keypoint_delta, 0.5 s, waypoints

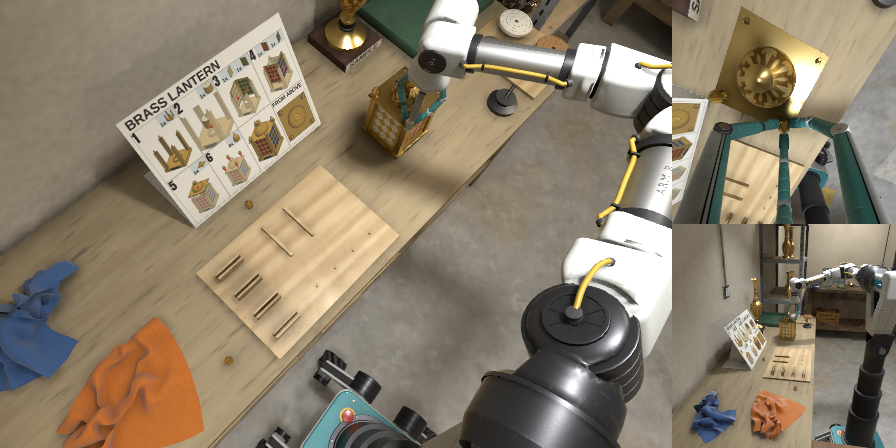R 246 864 606, 0 100 0, 66 0 -75, 14, tips 0 -14 199, 12 6 199, -11 6 199. Base. Camera 1808, 8 93 37, 100 -9 0

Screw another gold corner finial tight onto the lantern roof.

R501500499533499494465499511t500515495i482490492m517490493 B500500500
